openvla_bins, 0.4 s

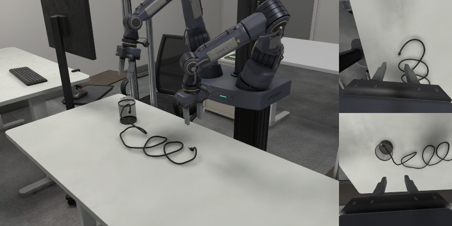R -193 -167 1444, -17 96 20, 71 26 -65, 50. L 91 22 1264, 8 86 50, -81 35 -47, 50. Camera 679, -4 -91 -41

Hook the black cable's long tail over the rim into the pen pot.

127 127 128 128 128 128 115 130 119 125 128 128 128 116
